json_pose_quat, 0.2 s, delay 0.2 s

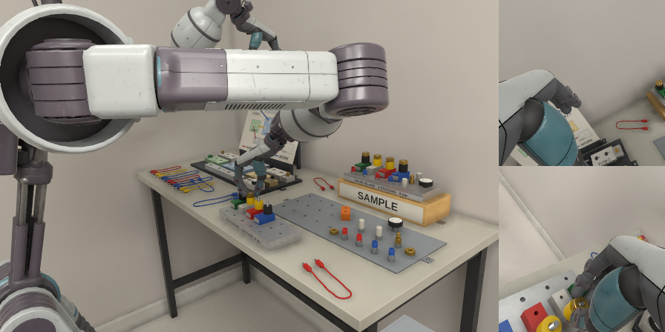R 561 38 946, -4 4 -100, -43 90 5, 15, tips 20 39 153, 34 74 155, 9 76 154. L 752 158 1326, 0 0 -100, -100 0 0, 119, tips 22 14 152, 30 -130 154, 6 -130 154. Camera -126 -869 1372, 58 76 -29, 78 -62 -7
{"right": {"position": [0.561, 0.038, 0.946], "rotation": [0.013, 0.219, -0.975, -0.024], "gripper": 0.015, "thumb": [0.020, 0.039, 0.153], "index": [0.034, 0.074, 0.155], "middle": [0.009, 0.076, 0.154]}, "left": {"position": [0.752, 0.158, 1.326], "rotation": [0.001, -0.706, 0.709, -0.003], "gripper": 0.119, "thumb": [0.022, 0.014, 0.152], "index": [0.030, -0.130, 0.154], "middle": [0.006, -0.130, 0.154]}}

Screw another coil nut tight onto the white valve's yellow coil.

{"right": {"position": [0.560, 0.039, 0.947], "rotation": [-0.002, 0.019, -0.999, -0.033], "gripper": 0.000, "thumb": [0.020, 0.049, 0.150], "index": [0.033, 0.068, 0.153], "middle": [0.009, 0.073, 0.152]}, "left": {"position": [0.752, 0.159, 1.325], "rotation": [0.001, -0.706, 0.709, -0.002]}}
